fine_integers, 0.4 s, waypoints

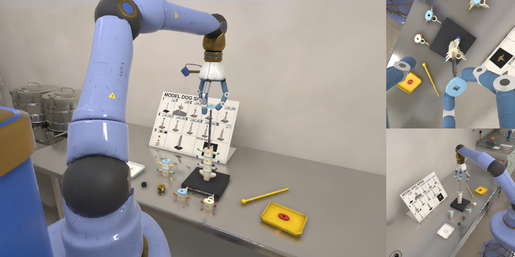R 516 -177 318, 0 0 -100, 96 -27 0, 59, tips 0 -60 147, 23 12 146, -24 11 147. Base. Camera -270 -190 525, 93 8 -35, 10 -99 4
51642,-17679,31801,25007,18986,3,5872,0,-5964,14689,2339,1204,14612,-2393,1052,14702,0,0,0

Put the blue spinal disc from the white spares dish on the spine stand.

51563,-17776,30923,25005,18981,4,4328,0,-5882,14702,1871,1170,14474,-2013,1037,14600,0,1,0
